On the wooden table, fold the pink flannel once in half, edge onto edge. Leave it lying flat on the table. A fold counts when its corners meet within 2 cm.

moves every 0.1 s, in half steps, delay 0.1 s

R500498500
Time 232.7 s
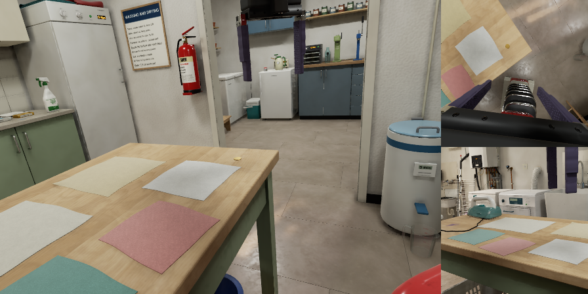C519 R530517414500600500594500534128

R497500496500496500500
R490504493500492500495
R480508487500486500500
R472512484500480500494
R463516479500472500500
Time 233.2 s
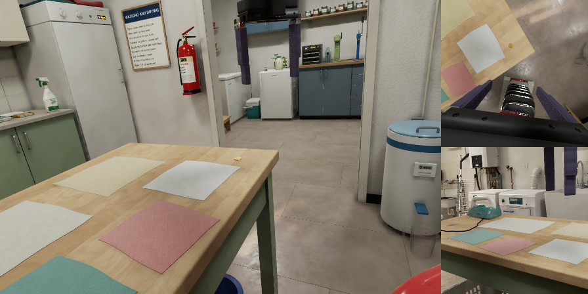C519 R527519412500600500591500541119

R455522477500466500495
R451526473500464500500
R450526470500464500495
R447526468499462502500
R446524470499462502495
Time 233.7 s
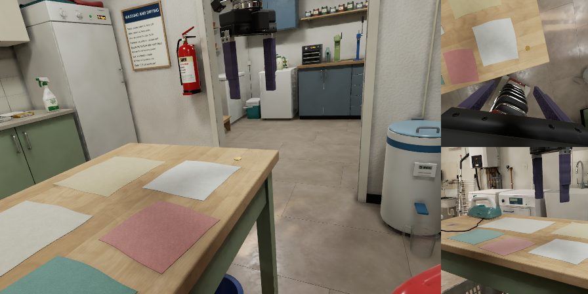C519 R515526406501600500575499566107

R447522473499462502500
R451524473500462500494
R454526472500462500500
R452526471500464500495
R447526471499464502500
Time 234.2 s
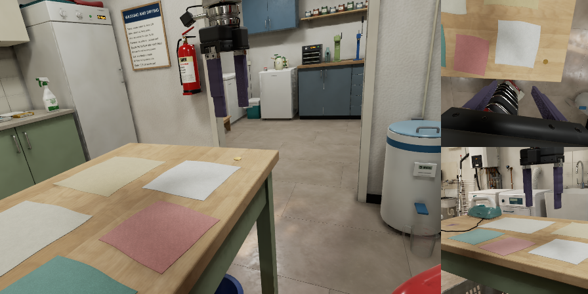C519 R502533399501600500548500588092

R447524471499462502495
R450522470501462503500
R450526470500462500494
R449526472500464500500
R448526474499464502495
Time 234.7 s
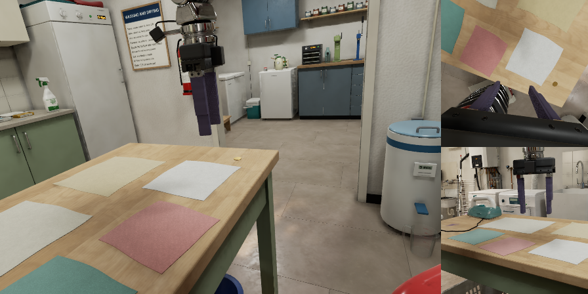C519 R489540391501600500516500599080

R449524472499462502500
R453526469500462500495
R453526469500462500500
R451526468499462502495
R448526469499464502500
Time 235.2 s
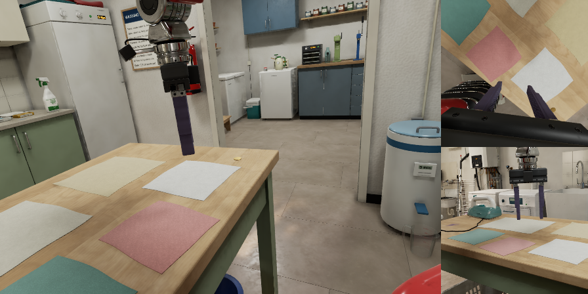C519 R476548384501600500482500598066

R448526465499464502494
R449526467502462501500
R448526469502462501495
R450524470499462502500
R452522471499464502495
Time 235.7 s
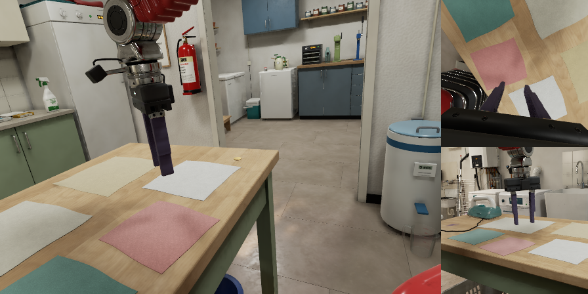C519 R462555376501600500451500587054

R453524469500464500500
R451526468500462500494
R454524472499464502500
R460518477499470502495
R469512482500478500500
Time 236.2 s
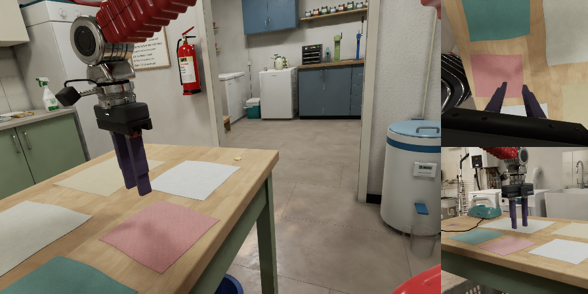C519 R450562368500600500425500567039

R478510486500484500500
R486504493499490502500
hold
hold
hold
hold
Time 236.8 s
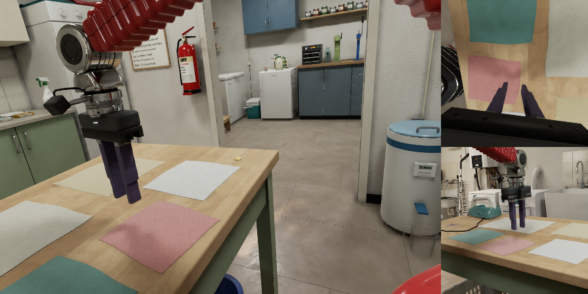C519 R446564366500600499419501558038

hold
R501494498
hold
R501494498
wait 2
R500496500500500500496
R502500501
R504506502
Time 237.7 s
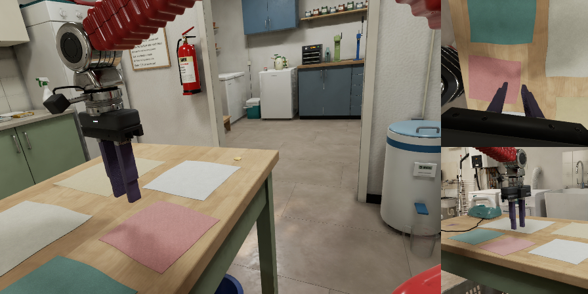C519 R446564366500600499419500559038

R505508503500498500506
R504508502
R504508502
R504508502
R504506502502498501500
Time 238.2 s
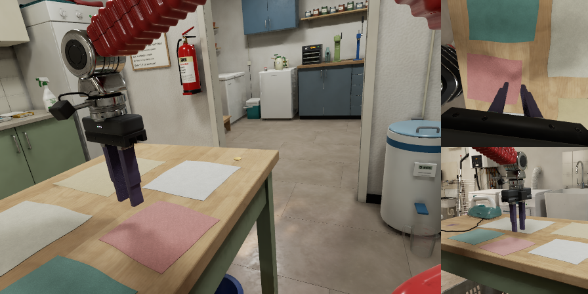C519 R447567367500600499418501558034

R504508500
R503508499
R504508500
R504508500
R506508501500498500500
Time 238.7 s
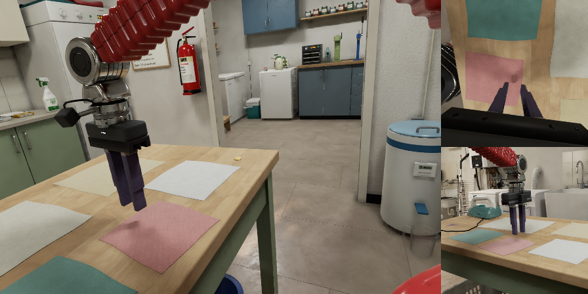C519 R448569367500600500418500557034

R504508502
R502506501
R500506500
R500506500
R500508500
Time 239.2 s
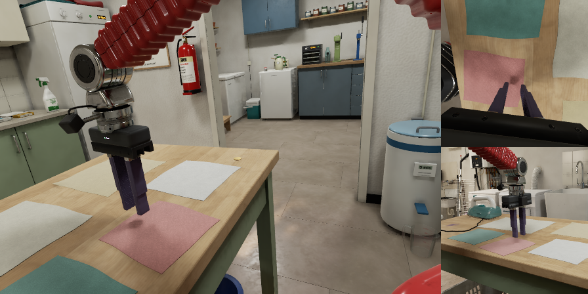C519 R449572367500600500417500556034

R500508500
R502508501
R502506501
R503506499
R501506498
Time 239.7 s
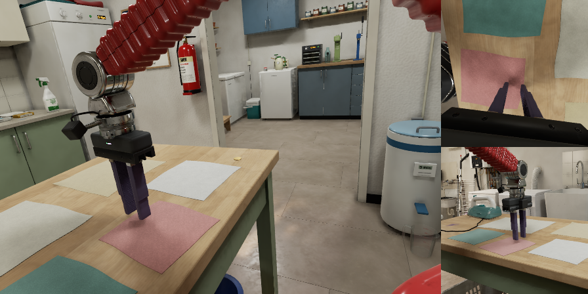C519 R449575367500600500417500556034

R501506498
R502506501
R502506501
R500506500
R498506499
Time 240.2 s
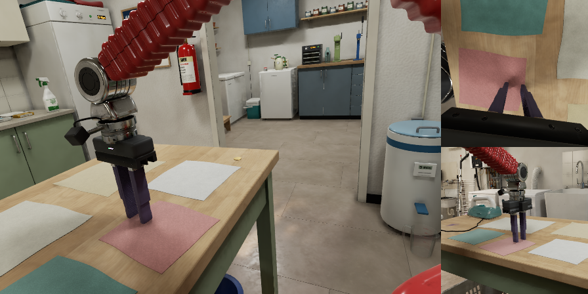C519 R449577367500600500417500556034

R498506499
R500498500
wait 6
R500500500
R498502499
hold
hold
R501502498
hold
hold
R501504498500500500495
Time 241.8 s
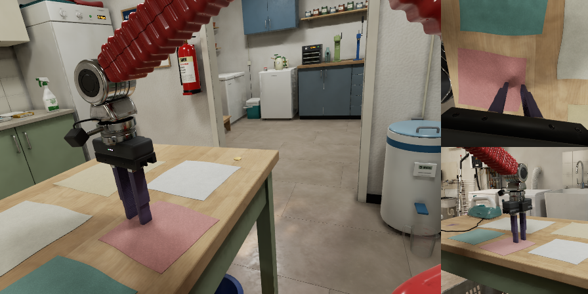C519 R449578367500600500417500556034

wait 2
R501502498
R500502500
hold
R500502500500500500497
R500504500
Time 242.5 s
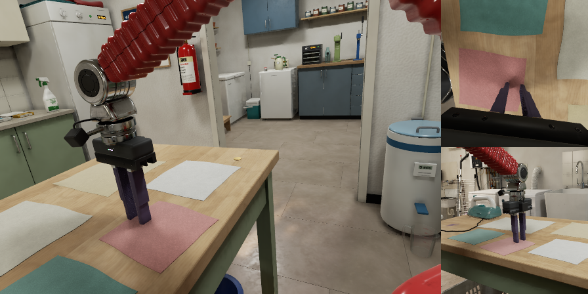C519 R449578367500600500417500556027

R500504500500500500495
R500502500
R500502500500500500496
hold
R500504500500500500496
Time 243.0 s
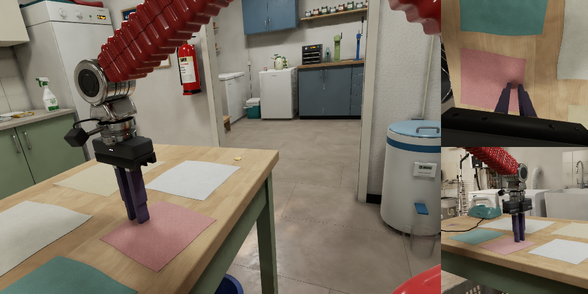C519 R449578367500600500417500556019

hold
R501502498500500500496
hold
R500502500500500500496
hold
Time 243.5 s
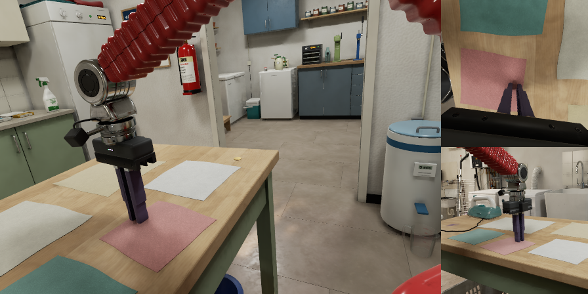C519 R449578367500600500417500556009

R500504500500500500497
hold
hold
R503502499
hold
hold
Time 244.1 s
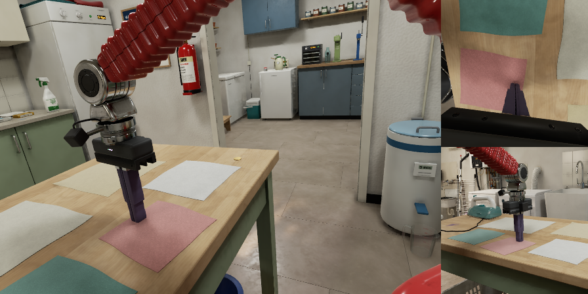C519 R449578367500600500417500556000

hold
R500504500
hold
hold
R501502498
hold
hold
hold
hold
R500504500
hold
hold
R501502498
hold
hold
hold
hold
R500504500
hold
hold
R501502498
hold
hold
hold
hold
R500504500
hold
hold
R501502498
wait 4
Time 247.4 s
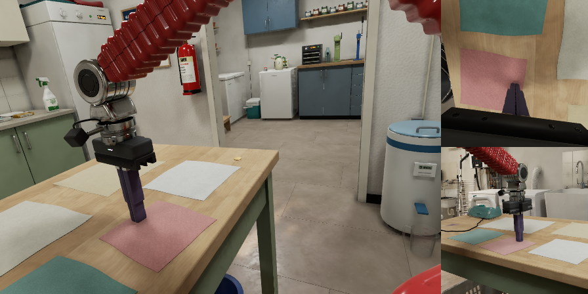C519 R449578367500600500417500556000

R500504500
hold
hold
R501502498
hold
hold
hold
hold
R500504500
hold
hold
R501502498
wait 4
R500504500
hold
hold
R501496498
R501492498500500500515
R501486498
R501482498500500500540
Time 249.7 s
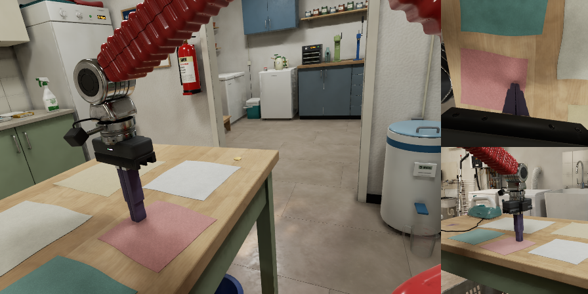C519 R449577367500600500417500556000

R500482500500500500540
R499486502500500500540
R499490502500500500535
hold
hold
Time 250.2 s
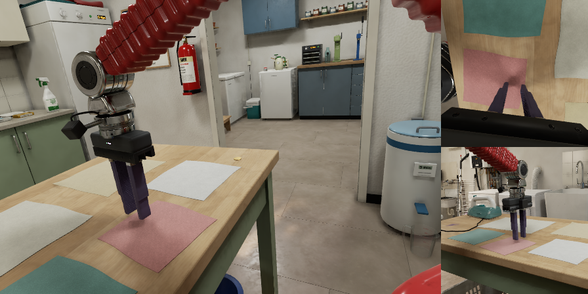C519 R449574367500600500417500556039

R501498498
R501498498500500500514
R506496496
R513494493500500500519
R518492487
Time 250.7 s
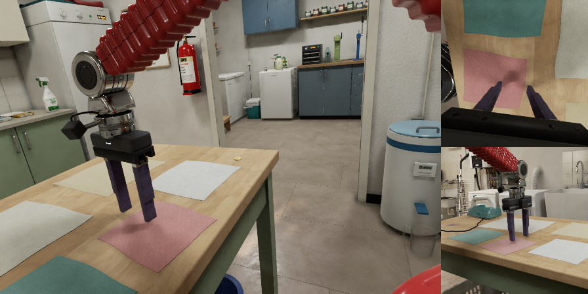C519 R449574367500600500417500556070

R520492483500500500517
R522494482
R524494483500500500507
R524496483
R524498483
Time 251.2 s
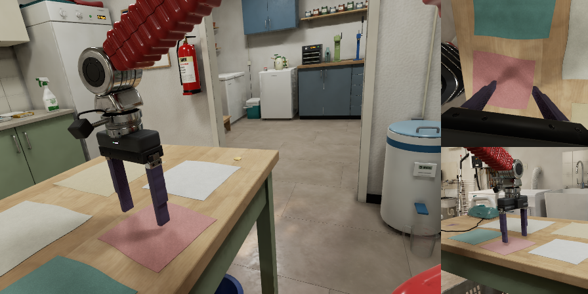C519 R454574363500600500417500556100

R525502481
R527504482
R522504487
R516502490
R508500493
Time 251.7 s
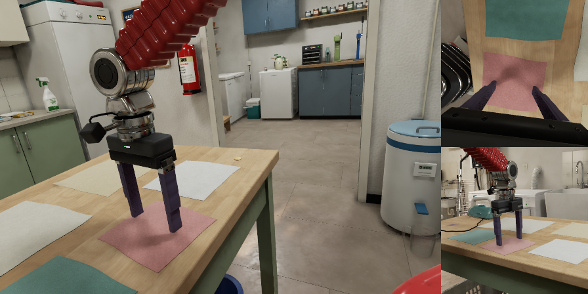C519 R461575359500600500417500556100

R504498497
hold
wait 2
R501500498
R501504498
R501506498
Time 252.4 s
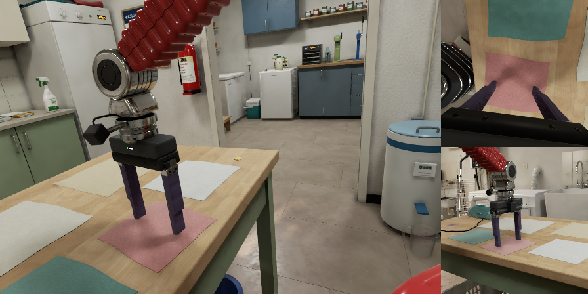C519 R462575358500600500417500556100

R500506500
R500506500
R500506500
R500506500
R500498500
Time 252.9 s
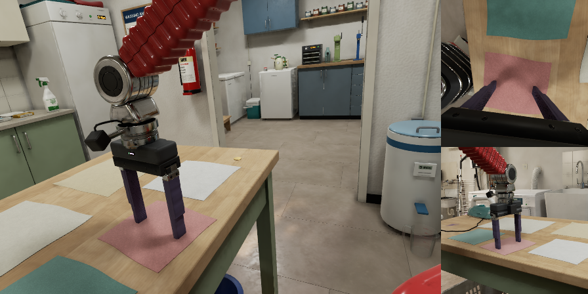C519 R462578358500600500417500556100

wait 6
R500500500
R500502500
hold
hold
hold
R500504500
hold
R500502500500500500492
hold
hold
R500504500
hold
hold
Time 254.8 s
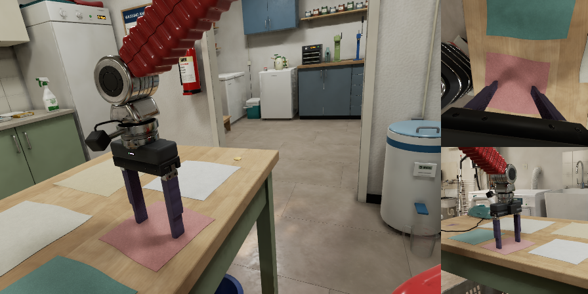C519 R462578358500600500417500556093

R501502498500500500496
hold
R501504498500500500495
hold
hold
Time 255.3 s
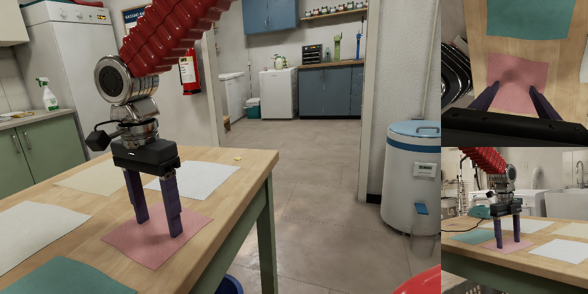C519 R462578358500600500417500556084

hold
R500502500500500500494
hold
R501504498500500500495
hold
R501502498500500500494
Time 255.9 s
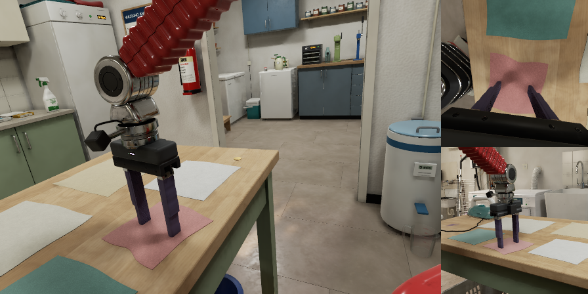C519 R462578358500600500417500556074

hold
R500504500
hold
R500502500500500500495
hold
hold
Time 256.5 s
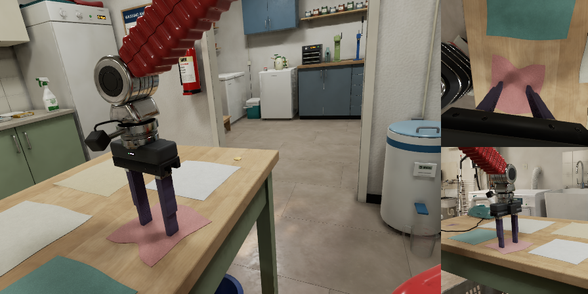C519 R462578358500600500417500556064

R503504499
R503504499500500500494
hold
R500502500
hold
R500504500501500498495
hold
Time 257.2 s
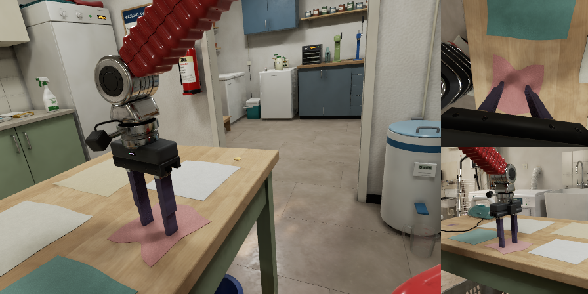C519 R462578358500600500417500556055

R501504498500500500494
hold
R503502499
hold
R501504498500500500495
hold
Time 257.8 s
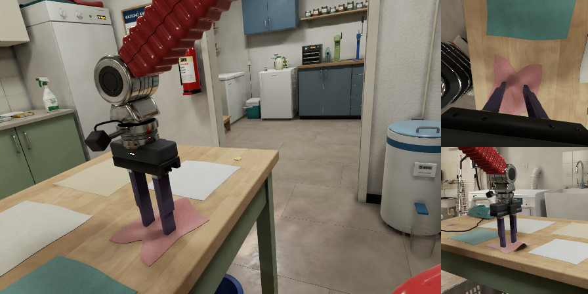C519 R462578358500600500417500556048

hold
R500502500
R500502500500500500494
R500504500
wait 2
R501502498500500500495
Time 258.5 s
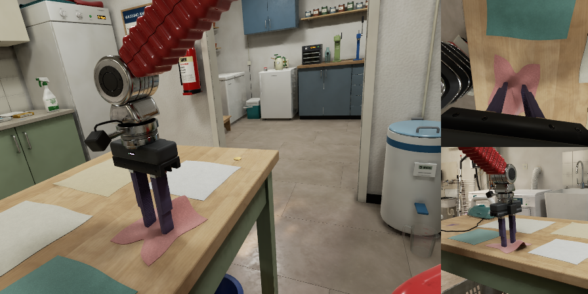C519 R462578358500600500417500556038

hold
R503504499500500500494
hold
R500504500
R500502500
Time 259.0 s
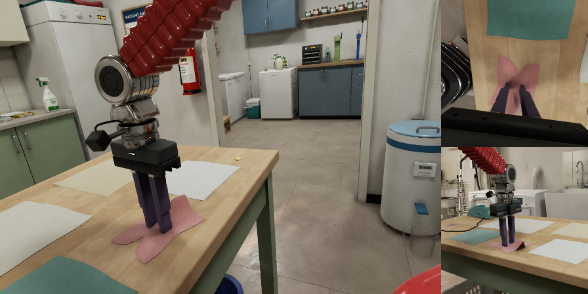C519 R462578358500600500417500556028

R500502500501500498495
hold
R501504498500500500500
hold
R500504500500500500495
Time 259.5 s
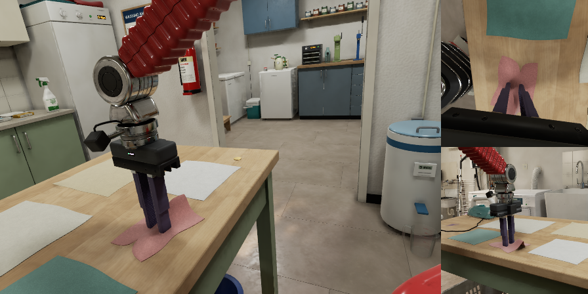C519 R462578358500600500417500556024

hold
R503502499500500500494
hold
R503504499500500500496
R500504500
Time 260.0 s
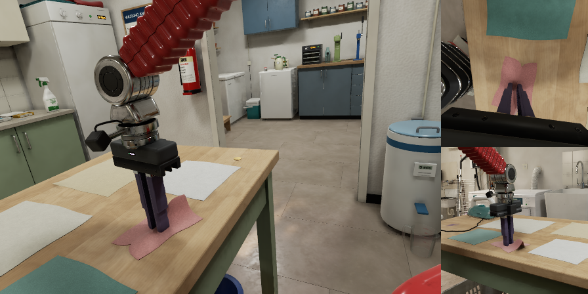C519 R462578358500600500417500556010

R500504500500500500497
hold
R503502499
hold
hold
